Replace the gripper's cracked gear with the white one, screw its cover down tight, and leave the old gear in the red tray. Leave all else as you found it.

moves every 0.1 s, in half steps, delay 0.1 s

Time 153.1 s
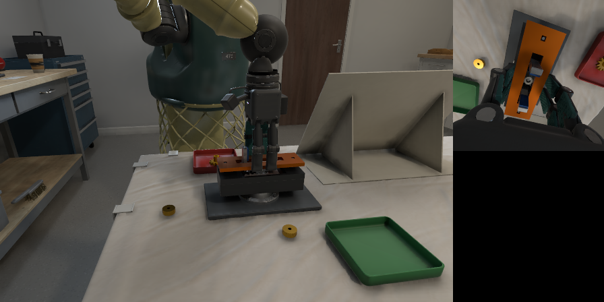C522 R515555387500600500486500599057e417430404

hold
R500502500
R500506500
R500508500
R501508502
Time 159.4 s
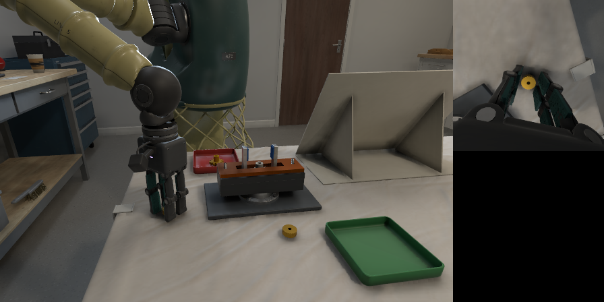C522 R467575372500600500421500562032e375451412

hold
hold
hold
hold
R501498502500500500490
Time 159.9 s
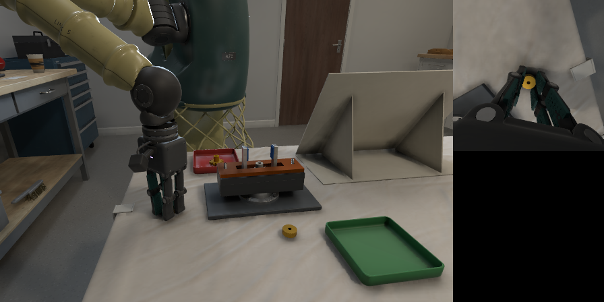C522 R467575372500600500421500562021e375451412

hold
hold
R500490500
R502478499500498500500
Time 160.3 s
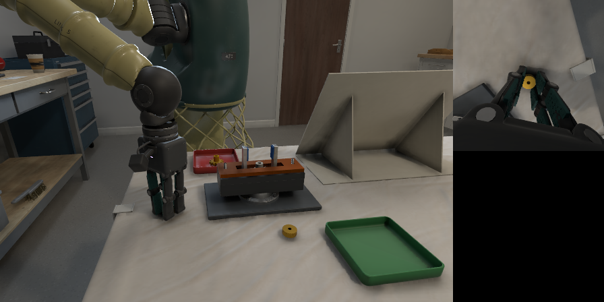C522 R467575373500600500421500562020e374450412

R501466502500484500500
R501456504500470500500
R502454503500464500500e482492513
R505456504500464500500e485494510
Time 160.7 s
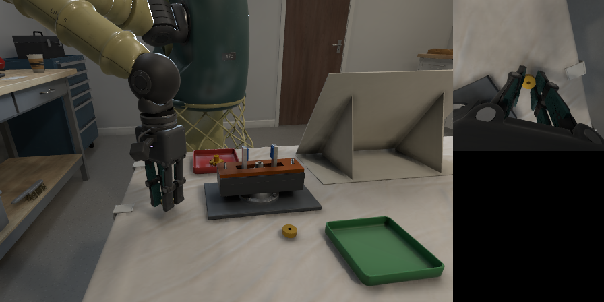C522 R467567373500600500413501549020e371448415

R505460504501464502500e491490509
R508460504501464502500e493490507
R513460508500464500500
R519460509500464500500
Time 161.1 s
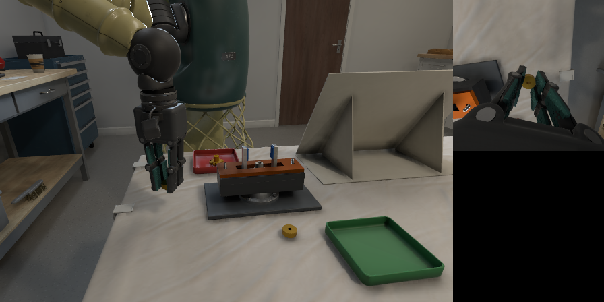C522 R468559373500600500403500526020e370447416

R524464510500464500500
R528468512500464500500
R531470513500464500500
R532472511500464500500e517490493
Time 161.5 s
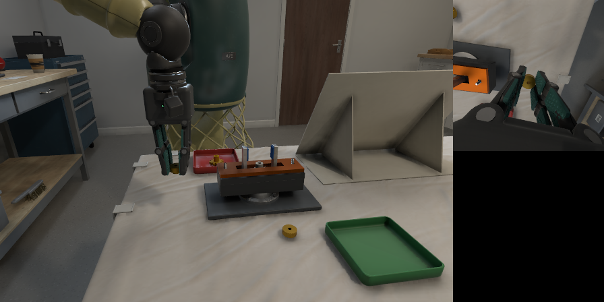C522 R474550376500600500400500495020e372442416

R530478511500466500500e517494493
R527484510500466500500e517494493
R528488512500464500500e519494492
R529492514500464500500
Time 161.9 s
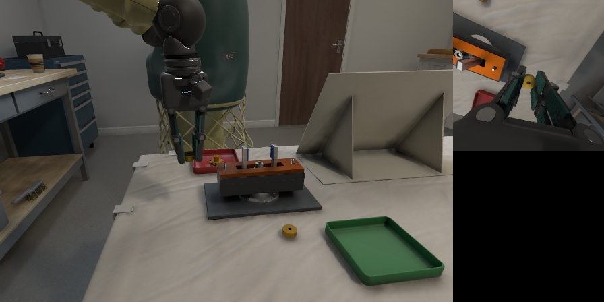C522 R479546378500600500404500471020e375441415

R532494514500464500500
R532494514500464500500
R532494514500464500500
R534494513502464499500e524500488
